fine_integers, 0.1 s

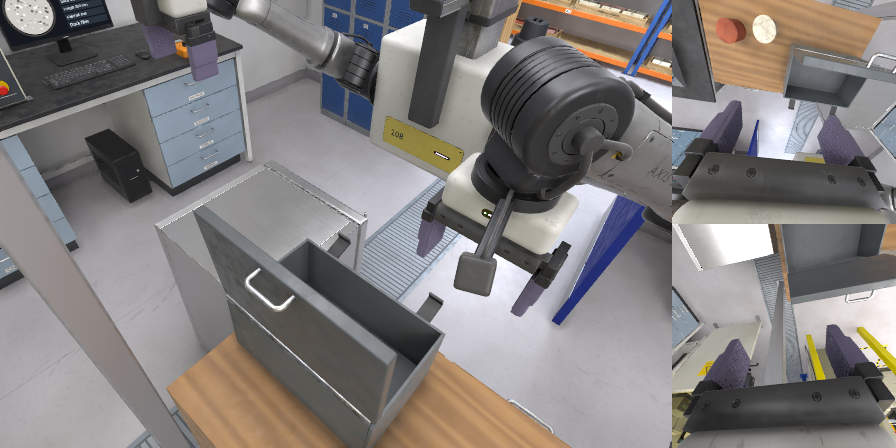R 528 -196 765, 0 0 -100, 0 100 0, 94. L 543 304 717, 0 0 -100, 0 -100 0, 94. Base. Camera 838 355 1024, -56 -44 -70, -66 75 5
52801,-19560,76547,3,31414,15,9400,54257,30391,71731,31406,-3,3,9400,0,0,0

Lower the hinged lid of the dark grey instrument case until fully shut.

52714,-19564,76467,2,31416,13,9400,54166,30390,71638,31407,-6,-1,9400,-3900,1,8
